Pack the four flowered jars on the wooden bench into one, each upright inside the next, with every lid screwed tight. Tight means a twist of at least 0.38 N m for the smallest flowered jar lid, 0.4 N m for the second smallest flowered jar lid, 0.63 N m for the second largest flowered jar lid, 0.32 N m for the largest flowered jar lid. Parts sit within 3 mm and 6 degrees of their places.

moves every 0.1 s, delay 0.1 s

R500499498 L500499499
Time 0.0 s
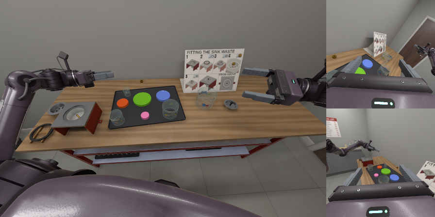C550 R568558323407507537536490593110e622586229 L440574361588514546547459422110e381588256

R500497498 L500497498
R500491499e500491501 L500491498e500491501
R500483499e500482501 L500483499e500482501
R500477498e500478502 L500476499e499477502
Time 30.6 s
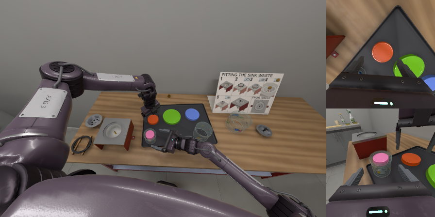C551 R489656316413534536538500592102e595615233 L481656355501600503574497568097e425553315

L499510501
L499504499
L500501498500501500500
hold
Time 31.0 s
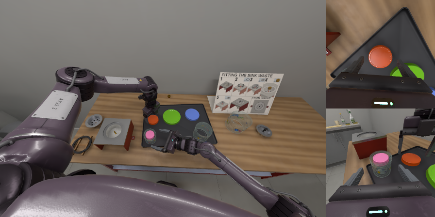C551 R489656316413534536538500592102e595615233 L481662357500600501567500574097e430557316

hold
R495501502 L500503499
R490503504 L500507499
R486505506 L499508499
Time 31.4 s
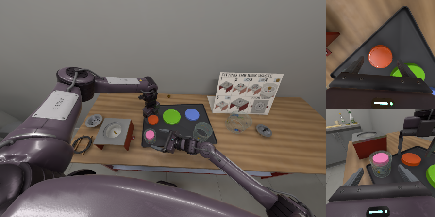C550 R487657317413534536538500592102e593615235 L481663357500600500568500574097e430558317

R485506507 L499507499
R485505506 L500505499
R487505504 L500503499
R491503502 L500501499
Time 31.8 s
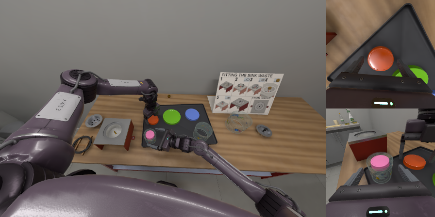C551 R481659320413534536538500592102e589617238 L481666357500600500568500574097e431559316

R495501501
R497500500
R499500500
hold
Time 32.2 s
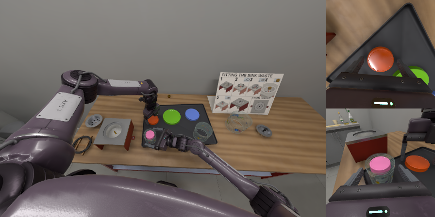C551 R478660321413534536538500592102e586618239 L481667357500600500568500574097e431559316

R501499499500500500460 L500499499500500500460
R501499498500500500460 L500499499500500500460
R501499499500500500460 L500499498500500500460
R500499499
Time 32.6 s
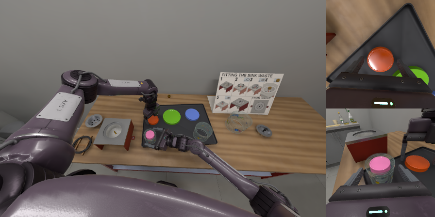C551 R478660321413534536538500592102e586618239 L481667357500600500568500574089e431559316

L500499499500499500460
R500500499500500500460 L500499499500499500490
R500500499500500500460 L501499499500500500490
R500500499500500500490 L501499499500500500490
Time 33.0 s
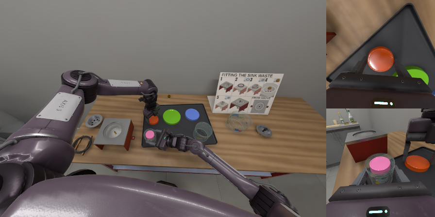C551 R478660321413534536538500592072e586618240 L481667357500600500567500574078e431559316

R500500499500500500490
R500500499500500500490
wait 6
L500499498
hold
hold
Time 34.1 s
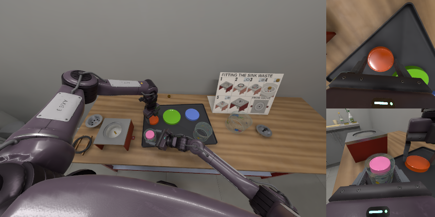C550 R478660321413534536538500592072e586618240 L481667357500600500567500574078e431559316

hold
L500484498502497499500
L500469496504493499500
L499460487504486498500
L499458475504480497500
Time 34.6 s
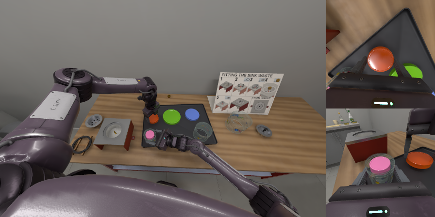C551 R478660321413534536538500592072e586618240 L481660357501600503563497577079e427556316

Re499500503 L498463459500479499500e476485491
L498471447496481501500e483488493
R501500498 L498480443495486501500e489488494
L497488445495491501500e492488495
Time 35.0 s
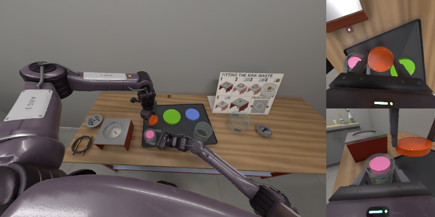C550 R478660321413534536538500592072e586618240 L480643337501600505535495594078e413548311

L498498456496495501500e497495498
L499507470
L500511485
L500510495
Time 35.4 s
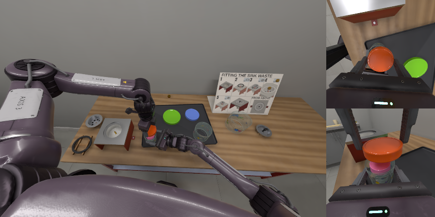C550 R478661321413534536538500592072e586618240 L479643321500600501529499596078e412548310

L500506498
hold
hold
hold
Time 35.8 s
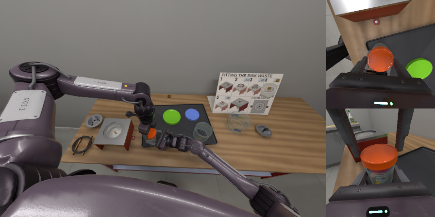C550 R478661321413534536538500592072e586618240 L479646321500600500529500596078e412549310

L500500499
L500503499
L500505498
L500505498
L500505499
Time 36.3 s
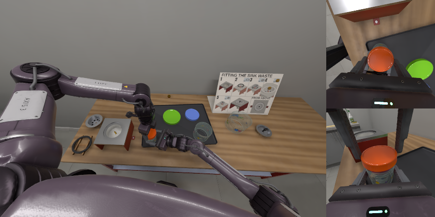C550 R478661321413534536538500592072e586618240 L479647321500600500529500596078e412550310

L500505499
L501504499
L501504499
L500505499
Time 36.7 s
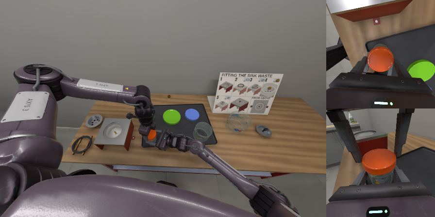C550 R478661321413534536538500592072e586618240 L479649321500600500529500596078e412551311

L500505499
hold
hold
hold
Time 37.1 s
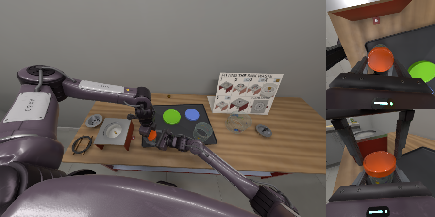C550 R478661321413534536538500592072e586618240 L479651321500600500529500596078e413552311

L500500499500502500500
L500500499500511500500
L500500499500523500500
L500500499500538501500
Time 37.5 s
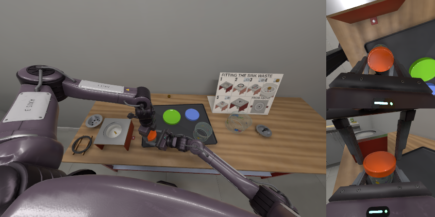C550 R478661321413534536538500592072e586618240 L479651321500600500545500589078e413552311

L500500499500549501500e507491503
L500501499500552500500
L500501499500553500500
L500501499501553501500e508490503
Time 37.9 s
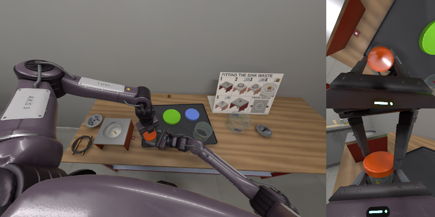C550 R478660321413534536539500592072e586618240 L479651321500600500595500532078e414548312

L500501499501553501500
L500501499500554500500
L500501499500554500500e508490502
L500501499501553500500e505495501
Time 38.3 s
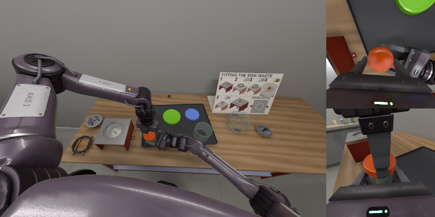C550 R478660321413534536539500592072e586618240 L479651321500600500592500461078e416545312

L500501499501553500500e503502501
L500501499500553500500
L500501499500552500500e502502501
L500501499501547500500
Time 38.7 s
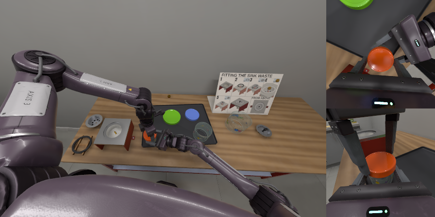C550 R478661321413534536539500592072e586618240 L479652321500600499535499406078e418543312

L499501499501540500500
L500501499501530500500
L500501499501522501500e500505501
L500501499500518501500e498510501
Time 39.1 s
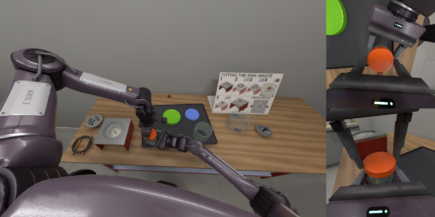C550 R478660322414534538540500592072e586618239 L479651321500600500480500402078e418543313

L499501499500516500500
L499501499501511500500
hold
hold
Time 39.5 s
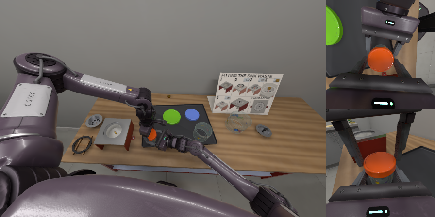C550 R478661322414534539541500591072e586618239 L479652321500600500468500405078e417544312

R500499499500500500500
hold
hold
hold
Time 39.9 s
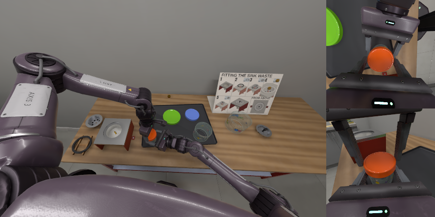C550 R478661322415534540542500591072e586618238 L479652321500600500467500406078e417544312

R500500499500498500530
hold
hold
hold
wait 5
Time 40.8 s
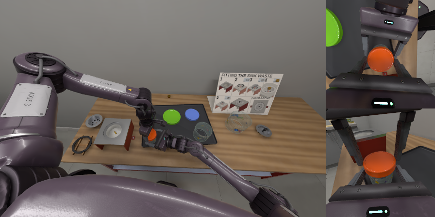C550 R479661322415535539542500591094e586618239 L479652321500600500465500406078e417544312

hold
R501498499
R509495494500497500500
R521490490500497500508
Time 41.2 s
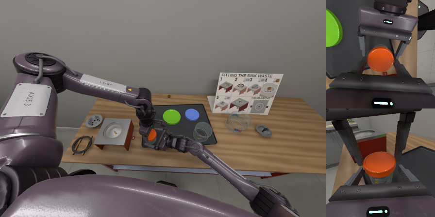C550 R479661321414535538540500592102e586618239 L479652321500600500465500406078e417544312

R525488487
R522486484
R509479477
R493472468 L500500499
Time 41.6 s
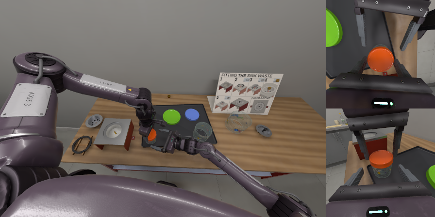C550 R488653313413535536539500592110e597614232 L479652321500600500465500406078e417544312

R480467462 L500492499
R473464459 L499481499
R471466460 L500468499
R471469464e490507489 L501461498
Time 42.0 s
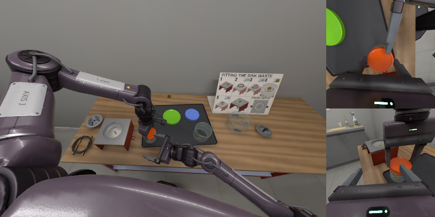C550 R480640298414535536539500592110e599613226 L479646321500600500465500406078e416542311

R477475471e489508492 L508462498500498500500
R485483480 L516468497500497500500
R492491490 L530475495499496501500
L542480494499494501500e538487511
